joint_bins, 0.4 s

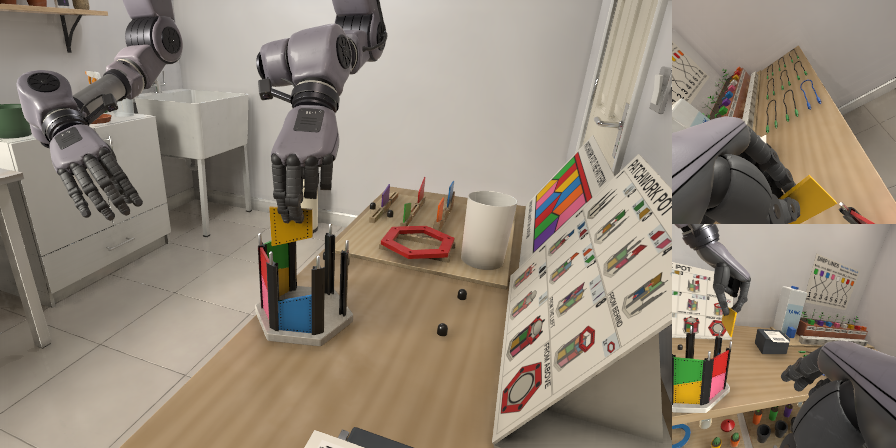R joints -7 -5 76 -124 63 111, 349 12 183, -16 43 -89, 63 73 24, 96, tips 15 -12 123, 26 105 124, 5 106 125, -16 106 122, -40 102 103. L joints -25 2 113 -9 -51 18, 344 304 211, 3 0 -100, -97 -23 -3, 0, tips 15 -40 124, 21 -54 125, 5 -53 125, -12 -43 56, -28 -40 51. Torso joints 732. Base. Camera 828 564 426, -85 -35 -39, -39 92 2

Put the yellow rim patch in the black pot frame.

128 128 128 128 128 128 255 128 128 128 128 128 128 128 128 128 128 128 128 128 128 128 122 133 123 130 150 129 1 128 128 128 128 128 128 128 128 128 128 128 128 128 128 128 128 128 128 128
